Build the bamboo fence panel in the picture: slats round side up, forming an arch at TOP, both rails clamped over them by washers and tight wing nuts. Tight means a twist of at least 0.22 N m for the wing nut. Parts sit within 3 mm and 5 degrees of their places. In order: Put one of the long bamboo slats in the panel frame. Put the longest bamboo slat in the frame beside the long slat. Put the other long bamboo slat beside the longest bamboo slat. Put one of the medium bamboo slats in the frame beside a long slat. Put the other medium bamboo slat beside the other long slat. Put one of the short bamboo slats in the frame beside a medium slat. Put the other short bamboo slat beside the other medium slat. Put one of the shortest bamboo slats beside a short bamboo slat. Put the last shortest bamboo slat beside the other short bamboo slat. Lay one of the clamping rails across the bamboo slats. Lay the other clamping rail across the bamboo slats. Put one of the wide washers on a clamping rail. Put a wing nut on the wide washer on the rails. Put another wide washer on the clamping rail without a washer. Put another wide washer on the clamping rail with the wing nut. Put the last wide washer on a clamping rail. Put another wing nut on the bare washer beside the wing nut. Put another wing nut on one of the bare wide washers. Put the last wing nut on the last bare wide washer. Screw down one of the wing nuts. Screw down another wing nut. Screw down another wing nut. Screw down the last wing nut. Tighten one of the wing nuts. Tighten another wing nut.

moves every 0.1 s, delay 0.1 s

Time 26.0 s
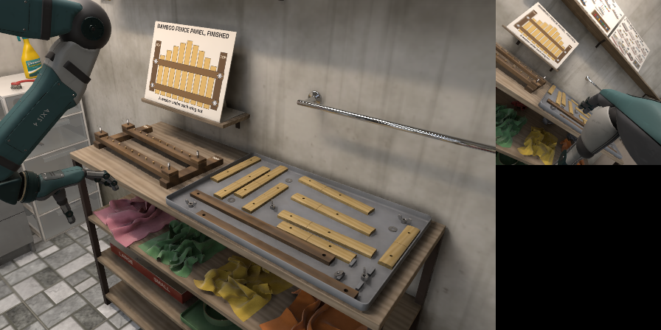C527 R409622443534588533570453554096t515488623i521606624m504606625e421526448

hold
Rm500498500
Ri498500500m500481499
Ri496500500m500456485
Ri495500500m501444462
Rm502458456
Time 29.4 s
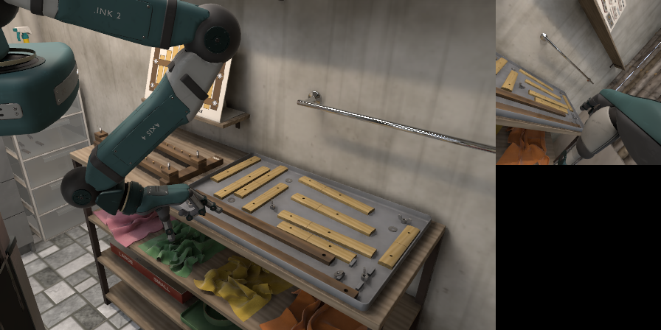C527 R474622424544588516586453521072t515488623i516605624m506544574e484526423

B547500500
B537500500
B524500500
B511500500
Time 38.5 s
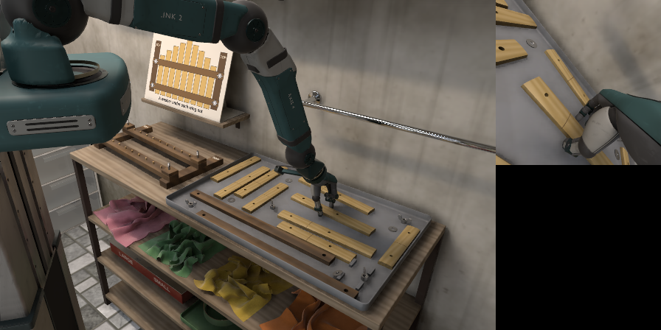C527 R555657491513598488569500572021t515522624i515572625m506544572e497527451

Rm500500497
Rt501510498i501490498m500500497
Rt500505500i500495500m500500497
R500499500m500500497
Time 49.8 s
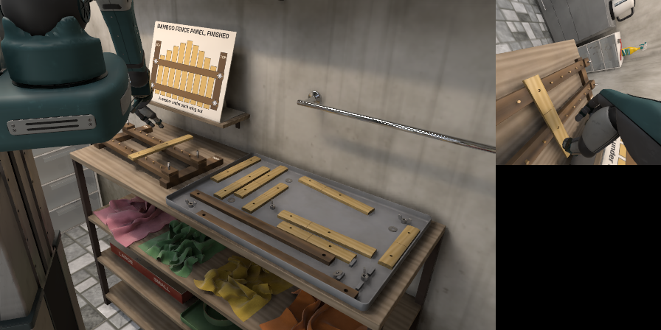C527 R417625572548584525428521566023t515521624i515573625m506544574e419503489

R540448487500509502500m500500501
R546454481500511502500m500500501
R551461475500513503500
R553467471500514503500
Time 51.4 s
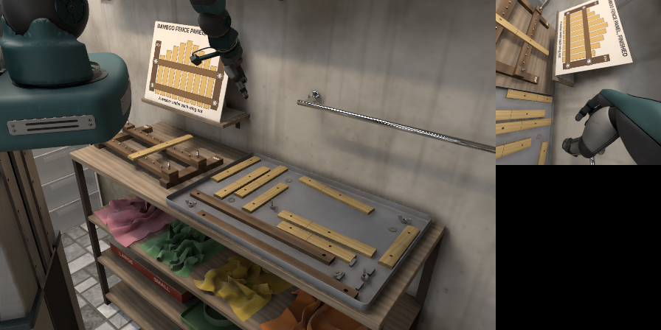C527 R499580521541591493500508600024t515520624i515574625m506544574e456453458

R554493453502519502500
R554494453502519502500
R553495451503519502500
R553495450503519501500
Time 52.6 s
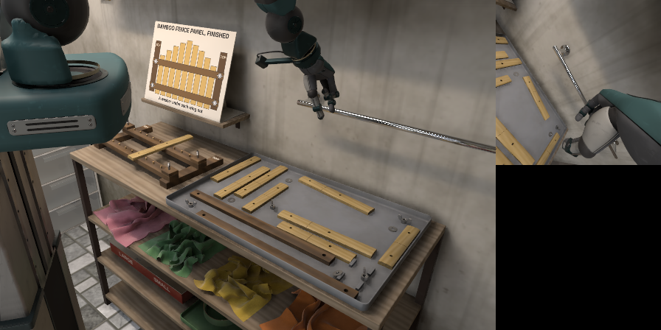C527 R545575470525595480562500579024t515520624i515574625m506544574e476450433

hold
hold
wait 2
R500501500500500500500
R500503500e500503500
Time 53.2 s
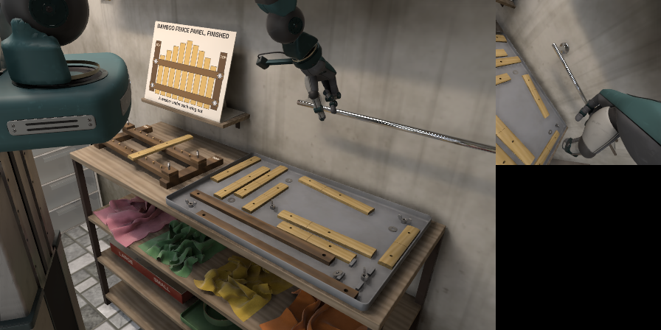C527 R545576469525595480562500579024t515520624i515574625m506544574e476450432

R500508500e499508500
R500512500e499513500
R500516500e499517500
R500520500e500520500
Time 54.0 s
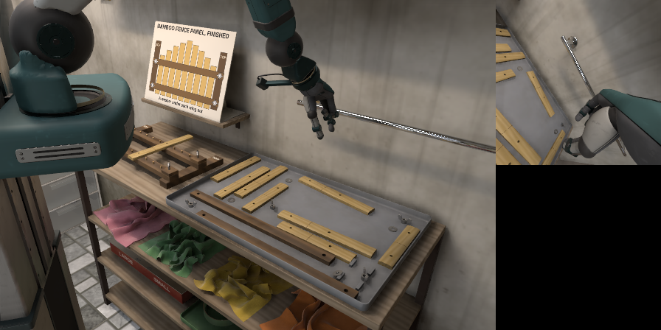C527 R545589469525595480562500579024t515520624i515574625m506544574e477462433

R500521500e499521500
R500521499e500522500
R500522500e500522500
R500523500e500522500
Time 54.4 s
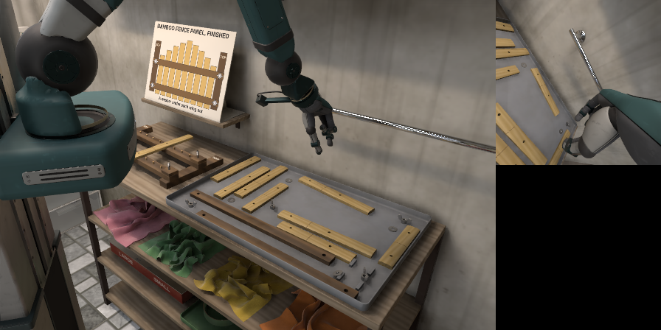C527 R545597469525595480562500579024t515520624i515574625m506544574e477471433

R500522500e500522500
R500522500e500522500
R500521500e499521500
R500522500e500522500
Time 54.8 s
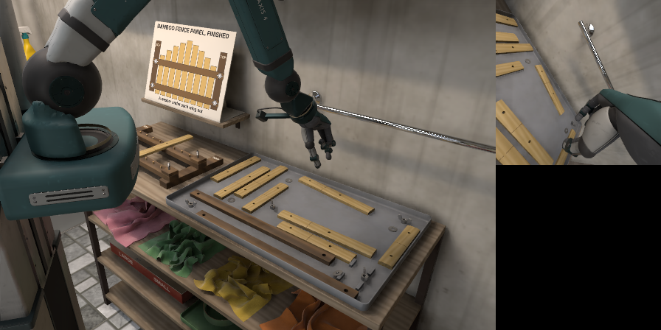C527 R545606469525595480562500579024t515520624i515574625m506544574e477481433

R500521500e500522500
R500521500e499521500
R500522500e500522500
R500523499e500522500
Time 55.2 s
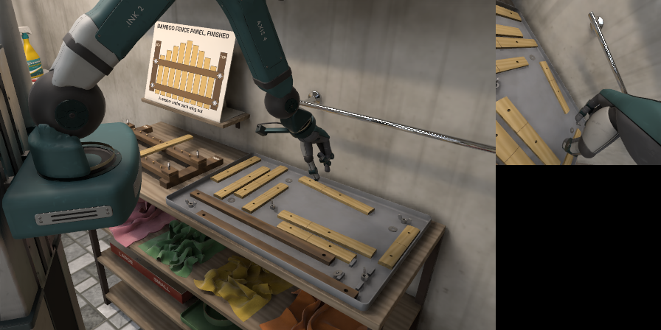C527 R545615469525595480562500579024t515520624i515574625m506544574e477490433

R500521500e500521500
R500520500e499520500
R499520500e499521500
R500523500e500522500
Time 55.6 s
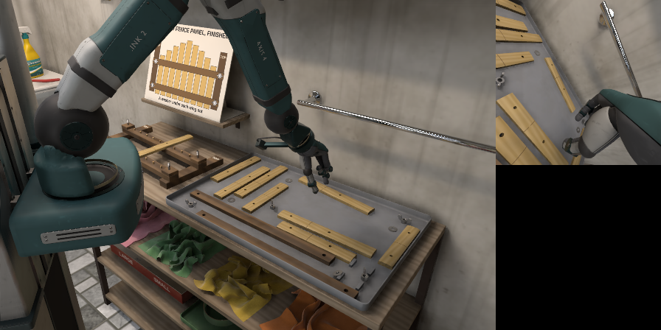C527 R545625469525595480562500579024t515520624i515574625m506544574e477499433

R500522500e500522500
R500522500e500522500
R500521499e500522500
R500521500e500521500
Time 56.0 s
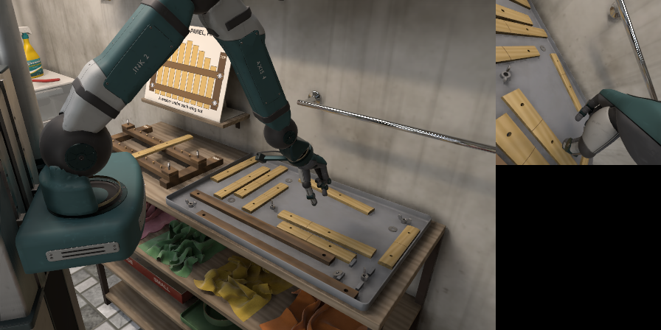C527 R545633469525595480562500579024t515520624i515574625m506544574e477508433

R500520500e500521500
R500521500e500521500
R500520500e499521500
R500517500e497519499
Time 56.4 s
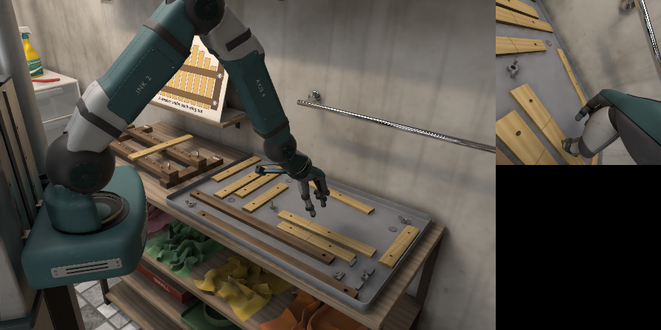C527 R545643469525595480562500579024t515520624i515574625m506544574e477516433

R500513500e496515498
R500508500e498510499
hold
hold
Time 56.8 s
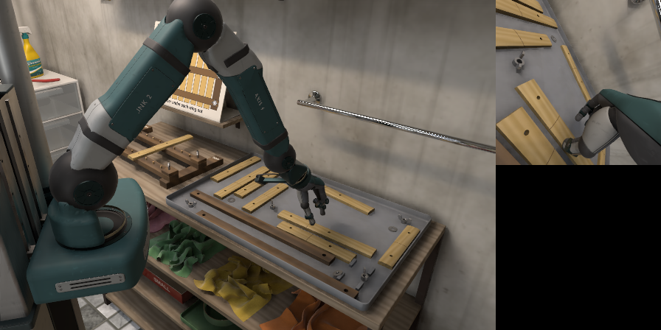C527 R545649469525595480562500579024t515520624i515574625m506544574e476523432

hold
hold
hold
R500508500
R501516501
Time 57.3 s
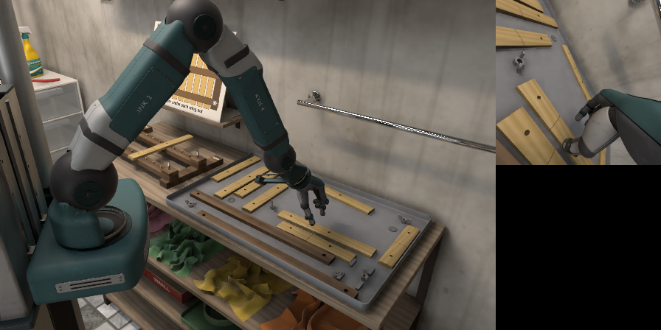C527 R545649469525595480562500579024t515520624i515574625m506544574e476523432

R501518501
R500516500
R500511500
R500508500
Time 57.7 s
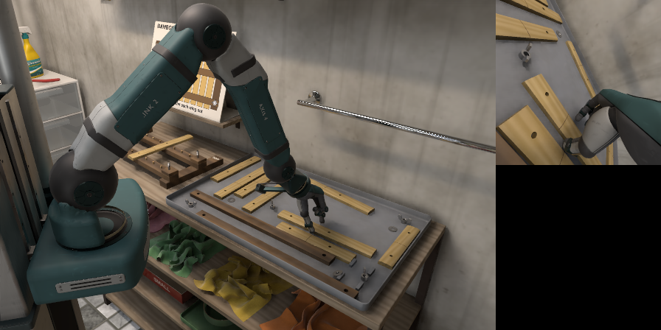C527 R545656469525595480562500579024t515520624i515574625m506544574e480527434

R500505500
hold
Rt501505500i500496500
hold
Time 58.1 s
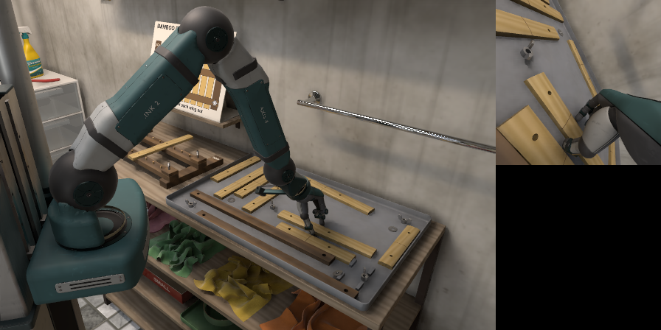C527 R546657469525595480562500579024t515520624i515574625m506544574e481528435

Rt500505500
Rt501505500i500496500
Rt501503500i500498500
R500500500t501510498i501491498m500500498
R500498500t502517496i502484496m500500497
R500493500t502515496i502485496m500500497
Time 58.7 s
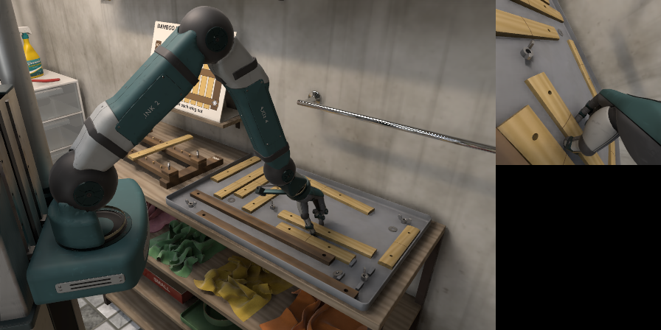C527 R546657469525595480562500579018t515524624i515570625m506544573e481528435

R499487500t501509498i501492498m500500497
R499482500t501506499i501494499m500500497
R500479500m500500497
R501479500m500500497
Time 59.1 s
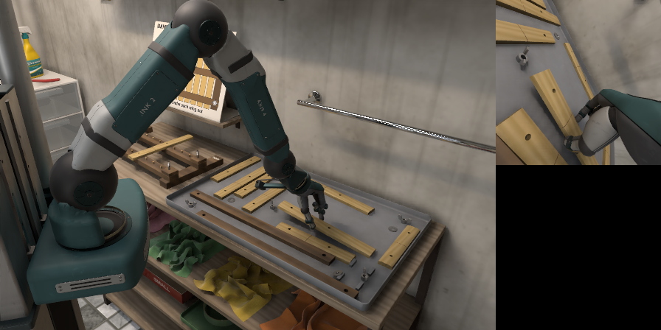C527 R545652469525595480562500579018t515524624i516571625m506544570e478525434

R500481500t500508498i500492498m500500497
R500488500t500510498i501490498m500500497
Rt500512497i501488497m500500497
Rt501513497i502487497m500500497
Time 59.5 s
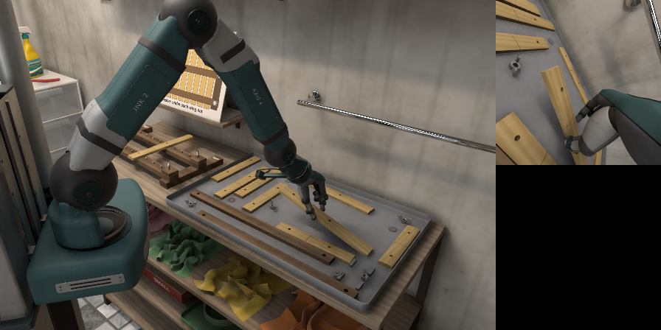C527 R545645469525595480562500579018t515524624i515570625m506544566e474521431

Rt501515496i502485496m500501498
R499498500t501517496i502483496
R492489505500497499500m500501499
R482479511499494499500t501517496
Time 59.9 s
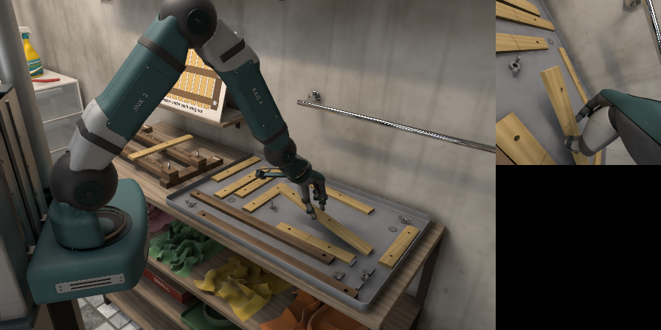C527 R545644470525595480562500579018t515525624i516570625m506545563e474521431

R467475521498490499500i502483495
R456478529498487499500
R449483534498485499500
R446487536498483498500
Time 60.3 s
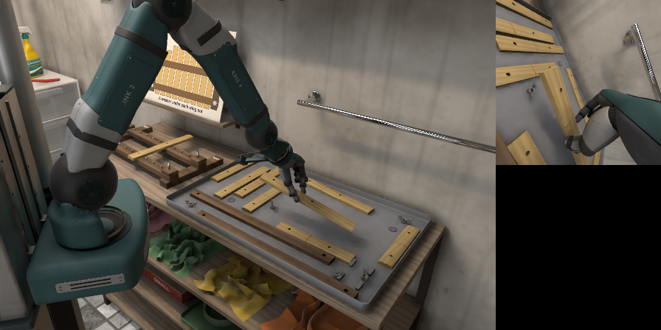C527 R531635479530594482549501587018t515524624i516570625m506545563e463514431

R446490537498482498500
R445492538498482498500
R445493538498482499500
R444494538499481498500
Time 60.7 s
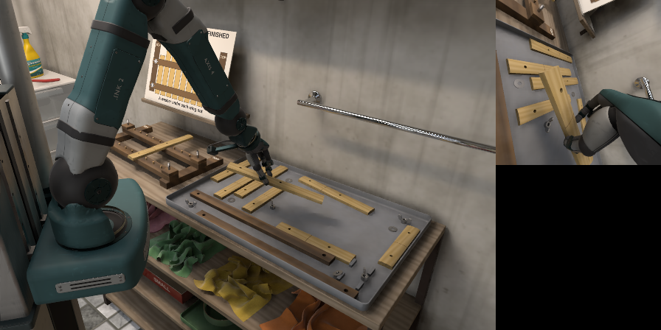C527 R510631493537592488525502597018t515524624i516569625m506545563e452510432

R444495539499481498500
R444496539499481498500
R444497540499481498500
R444498540499481498500
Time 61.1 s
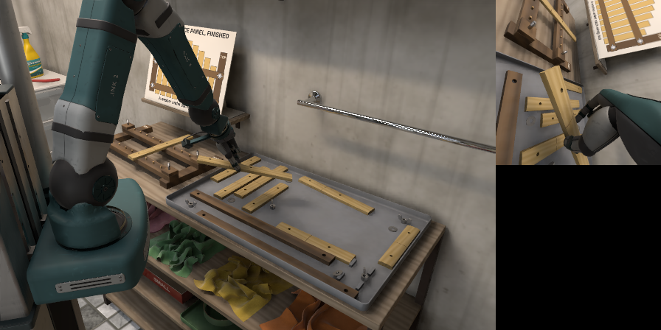C527 R488629508542591497499504600018t515524624i516569625m506545563e444508434

R444499540499482498500
R444499540500482498500t502518495
R444499540500482498500
R444500540500483498500
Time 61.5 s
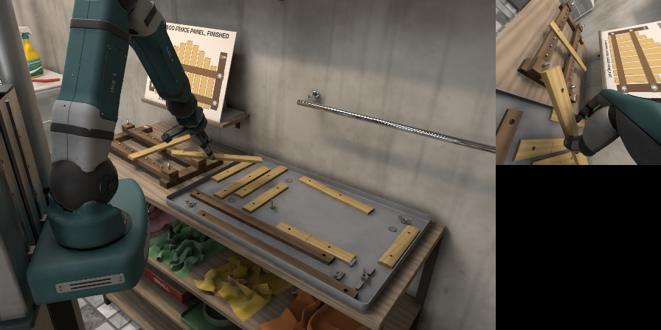C527 R470628522545589506477506597018t515524624i516569625m506545563e438509440

R444500540500483498500
R445501540500484498500
R446502541500484497500
R446503542501485497500
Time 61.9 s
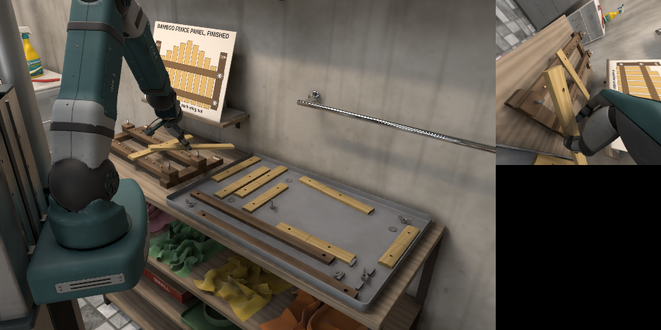C527 R449628538546588516455508589018t515524624i516570625m506545563e432513447

R447503543501486498500
R448504543501487498500
R450505544501488498500
R451507545501488498500
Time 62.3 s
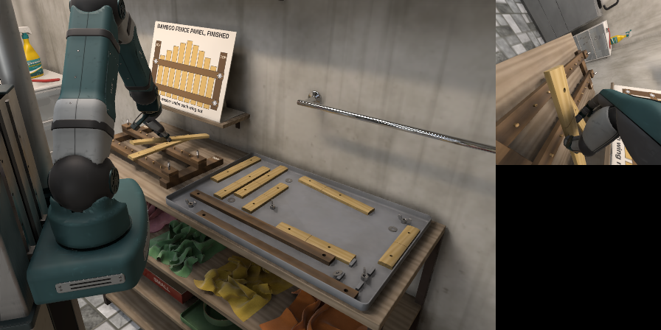C527 R426630557545585526437510577018t515524624i516570625m506545563e425519457

R455510548501489497500
R461512548501491498500
R475514544501494498500
R489515535
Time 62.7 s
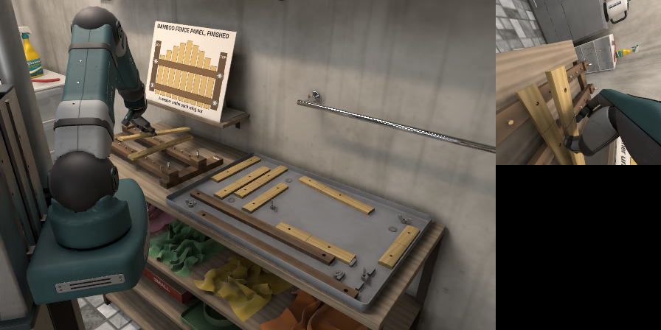C527 R409634577544584532428513568018t515524624i516570625m506545563e418531470

R497517521
R499518508
R499516501
R500513499501500500500
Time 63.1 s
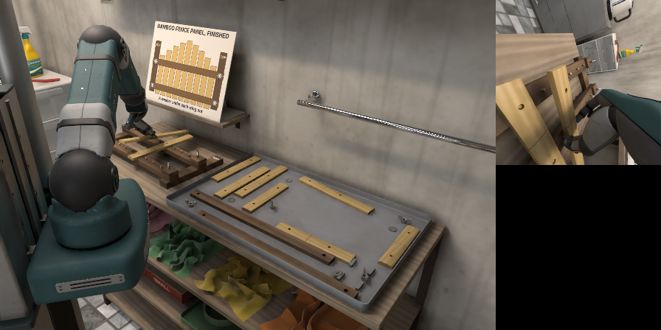C527 R408640584545583533427513567018t515524624i516570625m506545563e417542477

R500508500
R500505500
hold
hold
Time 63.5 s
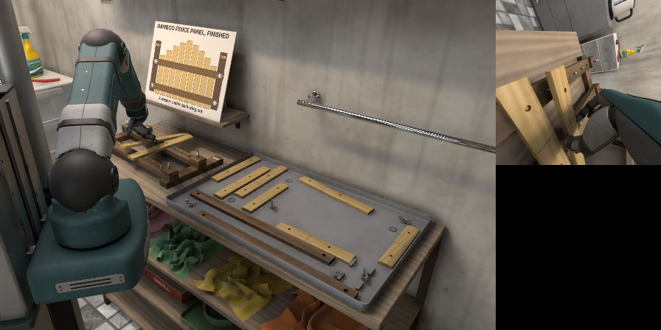C527 R408644584544583533427512567018t515524624i516570625m506545563e417544478

hold
hold
R500500501501501501500
R500501501
R501502500
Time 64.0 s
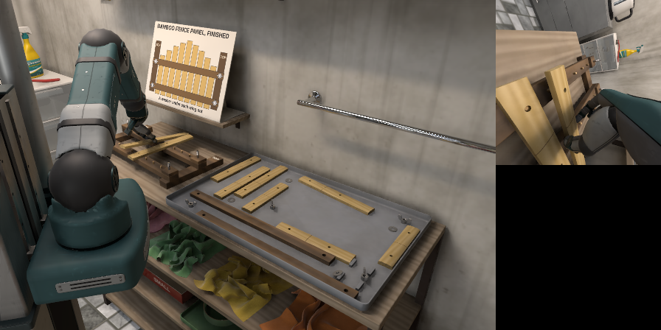C527 R408644584544583533427512567018t515524624i516570625m506545563e417544478

R501502499
R500503499
R500502499
R500501499
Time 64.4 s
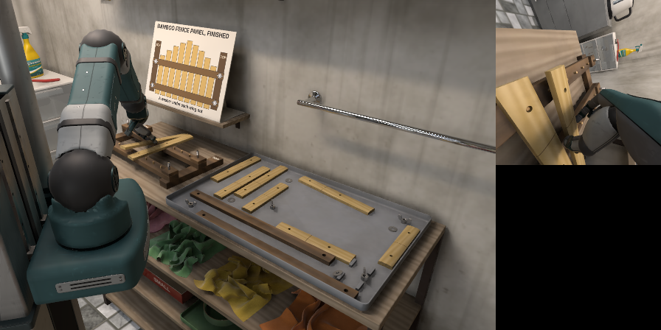C527 R408645584544583534427511568018t515524624i516570625m506545563e417544479

R501501499
hold
R500501500
R499501501
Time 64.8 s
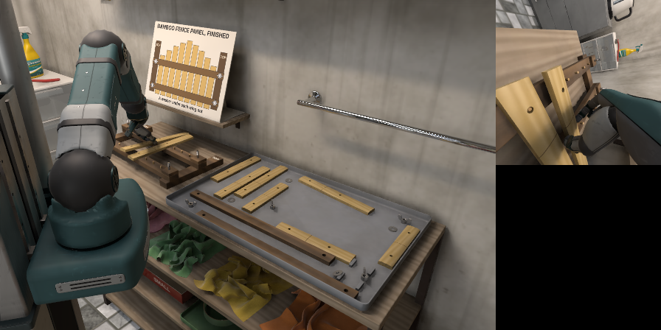C527 R408645584544583534427511568018t515525624i516570625m506545563e417545479

hold
R499501500
R500501499
R500501498
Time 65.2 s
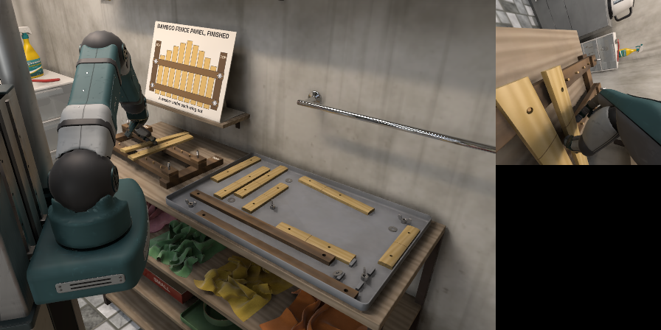C527 R408646585544583534427511568018t515525624i516570625m506545563e417545479

hold
R500501499
R500501500
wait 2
R500501499501499499500
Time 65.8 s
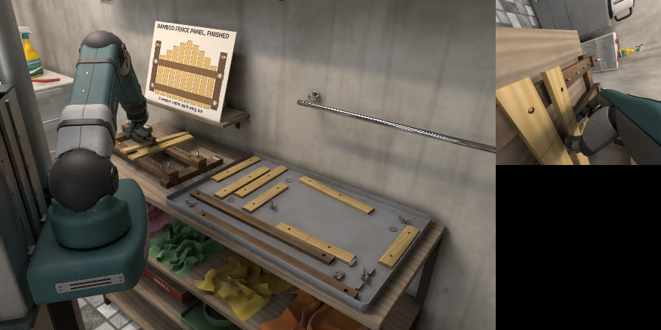C527 R408646584544583534427511568017t515525624i516570625m506545563e417545479

R500501499502498498500
R500501499502497498500
R500501499501498498500
R500501499501499499500
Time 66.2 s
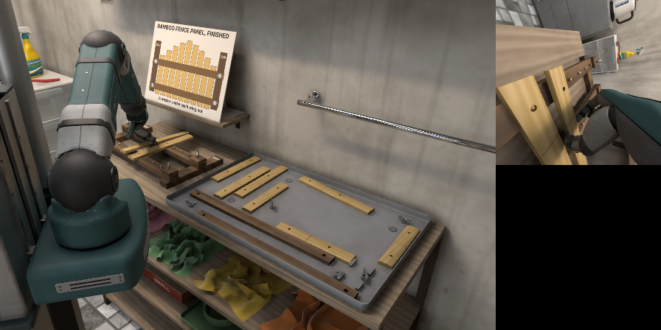C527 R408646584545581537426511566017t515526624i516571625m506545563e417544479

hold
R499501500499501501500
R499501500497502502500
R499501500498502502500
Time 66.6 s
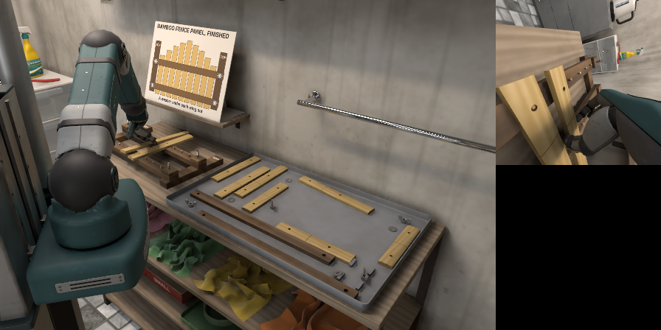C527 R408646584545582536426511566017t515526624i516571625m506545563e417544479

hold
R500501500501499500500
R500501500501498499500
R500501500501499499500
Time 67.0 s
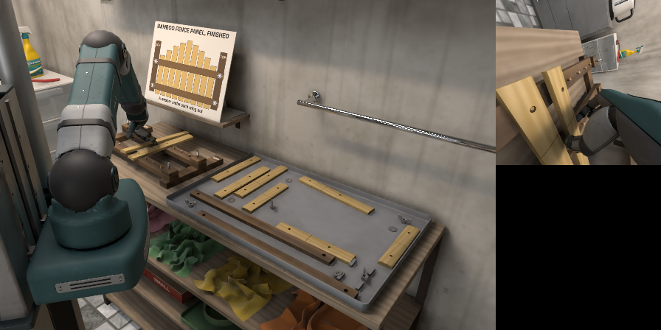C527 R408646584545582535426511567017t515526624i516571625m506545563e417545479

Rt503515496
hold
hold
R500500500
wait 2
